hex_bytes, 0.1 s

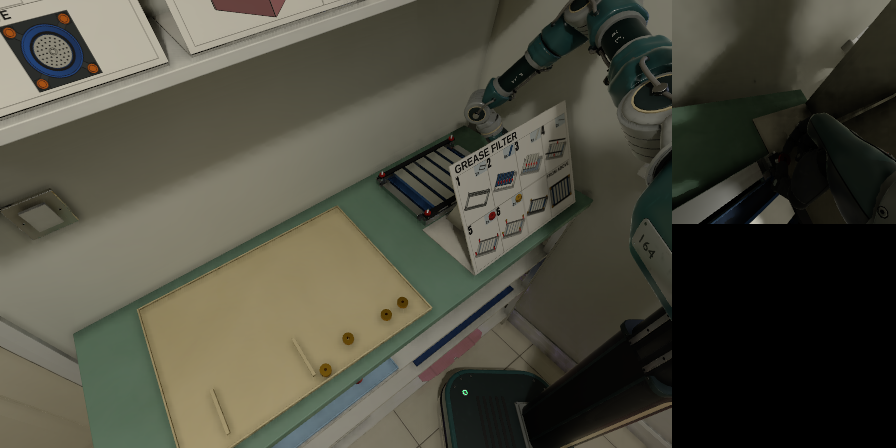R 456 746 842, 0 100 0, 93 0 -37, 5, tips 18 32 107, 18 60 108, 6 45 65, -10 42 58, -22 41 52. Base. Camera 1649, -5 76 65, 100 7 0

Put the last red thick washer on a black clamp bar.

80480C800800800800FFF800800800800800800800800800800800800800800800800800800
